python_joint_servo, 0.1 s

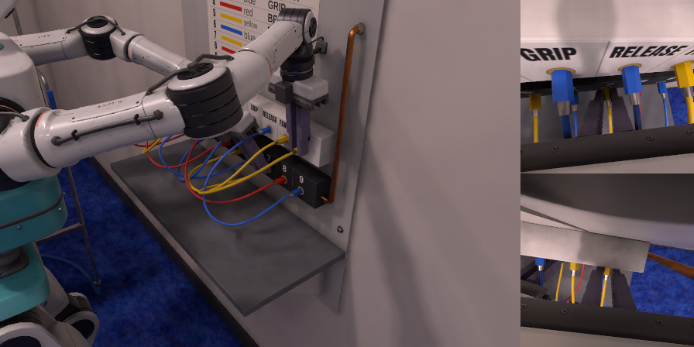R joints 110 41 -103 71 -79 91 -151, 575 -299 243, 10 0 -99, 1 -100 0, 14. L joints 97 -12 -105 62 -99 58 -97, 571 -176 136, 44 -25 -87, 0 -96 27, 14. Torso joints 356. Camera 8 -901 687, 52 67 -53, 80 -61 1
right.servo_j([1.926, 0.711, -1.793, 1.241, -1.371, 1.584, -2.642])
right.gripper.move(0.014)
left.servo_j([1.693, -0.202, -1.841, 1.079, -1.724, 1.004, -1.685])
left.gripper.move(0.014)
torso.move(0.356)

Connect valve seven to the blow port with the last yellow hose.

right.servo_j([1.917, 0.697, -1.789, 1.212, -1.386, 1.551, -2.657])
right.gripper.move(0.000)
left.servo_j([1.681, -0.207, -1.847, 1.043, -1.741, 0.981, -1.700])
left.gripper.move(0.000)
